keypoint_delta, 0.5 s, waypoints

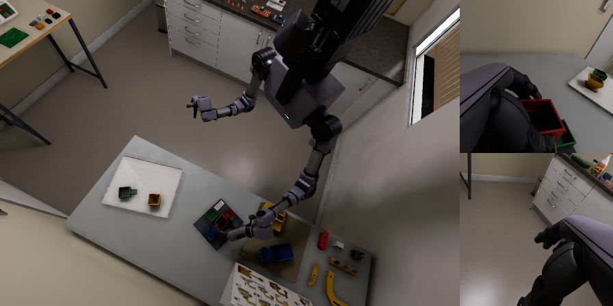R -60 1161 844, -17 99 -2, -13 0 99, 96, tips 15 -12 123, 26 105 124, 5 106 125, -16 106 122, -40 102 103. L 127 1159 154, -56 60 57, 71 -1 70, 54, tips 15 -12 125, 24 -81 125, 5 -81 126, -12 -43 56, -28 -40 51. Base. Camera 1252, 13 90 43, 99 -14 0

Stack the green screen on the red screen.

R500500500 L500500500518500518482500482t500512500i501485500m500485500r500502506l501503507 B500500500
